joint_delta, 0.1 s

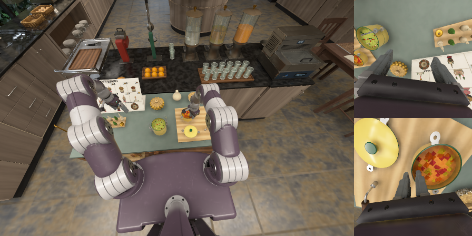R joints 0 67 24 63 0 27 61, 520 -186 79, 0 0 -100, 87 50 0, 17. L joints 23 50 14 70 13 50 -59, 523 341 255, 0 -18 -98, 46 87 -16, 94. Torso joints 930. Base. Camera 12 -6 940, 51 -5 -86, -10 -100 0

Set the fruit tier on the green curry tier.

R498524498483496495506500 B500500500
